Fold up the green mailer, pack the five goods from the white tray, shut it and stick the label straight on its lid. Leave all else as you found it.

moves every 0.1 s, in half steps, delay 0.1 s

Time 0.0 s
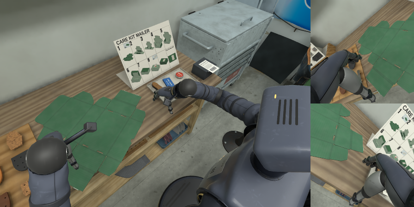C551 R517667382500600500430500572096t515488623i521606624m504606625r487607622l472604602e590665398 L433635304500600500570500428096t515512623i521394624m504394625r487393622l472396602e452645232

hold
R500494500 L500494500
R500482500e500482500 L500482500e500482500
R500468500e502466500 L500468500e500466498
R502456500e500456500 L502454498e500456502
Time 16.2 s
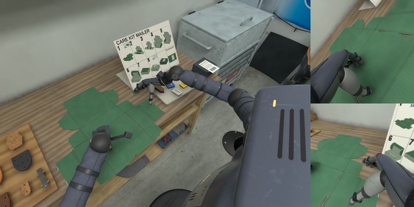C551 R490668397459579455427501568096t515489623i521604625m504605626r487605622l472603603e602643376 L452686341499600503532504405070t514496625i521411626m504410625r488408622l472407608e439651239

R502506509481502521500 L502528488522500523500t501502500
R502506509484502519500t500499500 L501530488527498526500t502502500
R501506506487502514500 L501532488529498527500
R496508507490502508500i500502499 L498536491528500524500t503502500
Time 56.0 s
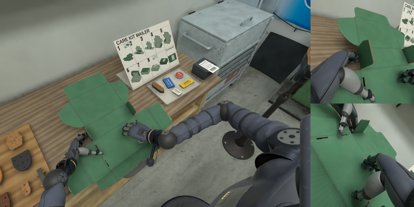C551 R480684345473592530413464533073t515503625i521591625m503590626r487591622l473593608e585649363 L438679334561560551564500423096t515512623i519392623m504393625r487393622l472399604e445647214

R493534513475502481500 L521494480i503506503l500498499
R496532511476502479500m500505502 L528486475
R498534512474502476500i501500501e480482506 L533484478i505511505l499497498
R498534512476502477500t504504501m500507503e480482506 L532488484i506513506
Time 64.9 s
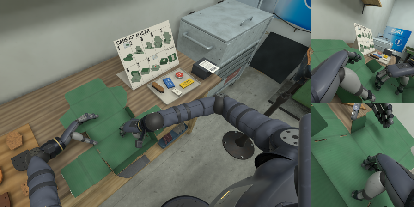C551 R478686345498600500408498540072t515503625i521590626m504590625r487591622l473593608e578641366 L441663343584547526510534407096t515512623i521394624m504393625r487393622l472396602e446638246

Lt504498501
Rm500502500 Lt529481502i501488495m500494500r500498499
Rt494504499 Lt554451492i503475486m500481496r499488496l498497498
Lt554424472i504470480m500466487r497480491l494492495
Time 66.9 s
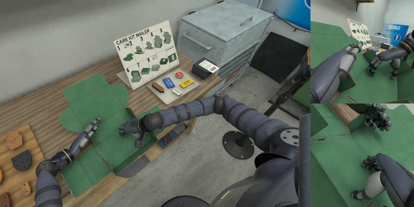C551 R478686345499600500408499540072t515503625i521590626m504590625r487591622l473593608e577641366 L449673333580554526503540408029t556396575i527357597m504347602r483355598l461379587e446646232

L529530459502516509500t501500500l498498497
L527536459500516502500l497499497
Rm499502500 L527542461496514497500t501500500
L521546468493510494500t502501500l496500498
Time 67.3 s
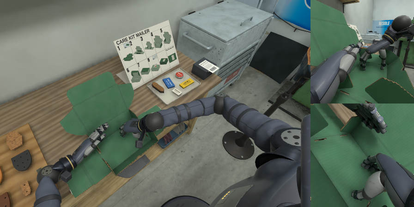C551 R479686345498600500408498539072t516504625i521590626m505591626r487591622l473593608e577641366 L455675324576562522488546412029t555396575i527357597m504347602r483355598l463376584e445647224

Rt496501500 L513550476492508490500t499500500l495501499
Rt496500500 L506548489l494501499
Rt496499500 Lt499500500l494501499
Rt496498500m499499500 Ll492501499
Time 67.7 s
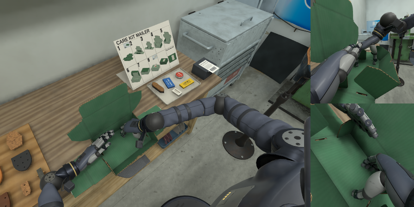C551 R479686345499600500408499539071t516505625i521590626m504593626r487591622l473593608e577641366 L459678319575563520482548414029t555396575i527357597m504347602r483355598l465374582e446649220

Ll491502499
Rt496498500m500499500 Ll491501499
R502516509t496497500m500499500 L498536502l491501498
R500496508m500498500 Ll490501498
R498466508503498505500t498500500m500499500r500498500l500499501 Ll490501498
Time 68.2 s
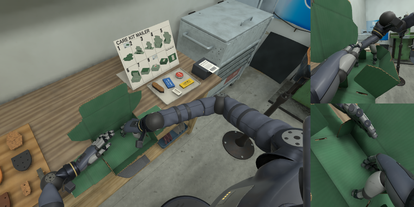C551 R480686345499600500408499540071t515505625i521590626m503592625r487591622l473593608e577641366 L459679319574564520481549415029t555396574i527357597m504347602r483355598l463372579e446649220

R492428500504494511500t502513500i500495500m501498500 L498534500483500484500l490502498
R489414496505492515500t503523498i500490500m501495499r500496500l500496501 Ll489502499
R485420493508488522500t501500500i500496500m500495500r500496500l500497501e513474515 Ll489502498
R484428490509484526500t500496500i500497500m500495500r500495500l499497500 Ll491505503
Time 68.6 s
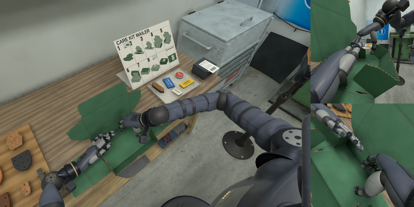C551 R478670345489599503407489535051t515519624i521583626m504588625r487588621l473587610e579637368 L459679319574564519481548414029t555396574i527357597m504347602r483355598l459371574e446649219

R486434489509484526500t500493500m500495500r500495500l499499499 Ll492507506
R491446486507486524500t501509499i500496500m500499500r500495500l499498499 Ll493507507
R500464482506490522500t500501500i500498500m500498500r500498500l500504499 Ll493506507
R516486473504492519500t500505500i500497500m500497500r500498500l500499498 Ll494505507
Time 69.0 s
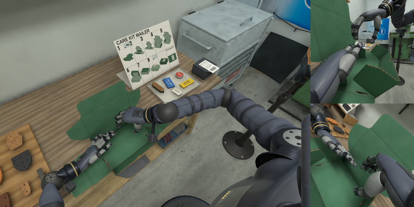C551 R476656341469595508408468523051t515516624i521581626m504584625r488582621l473583611e582634370 L459679319574564519481548414029t555396574i527357597m504347602r483355598l457374576e446649219

R536504456504492521500t500496500i500499500 L496532501l494505507
R550518445503492523500l500498499 Ll495506507
R556524438503492523500i500501500e566546479 Ll495506507
R551530443504492521500 Ll495506507
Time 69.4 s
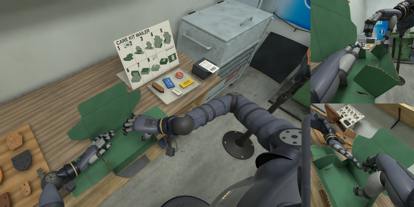C551 R486656330453588509414452517051t515514624i521580626m504581625r488581622l473583609e593641368 L459679319574564520481548414029t555396574i527357597m504347602r483355598l458375580e446649219

R536536456502496519500
R515548477503502517500 Ll495505506
R497564493503506515500 Ll495505506
R487570503503508513500e528550457
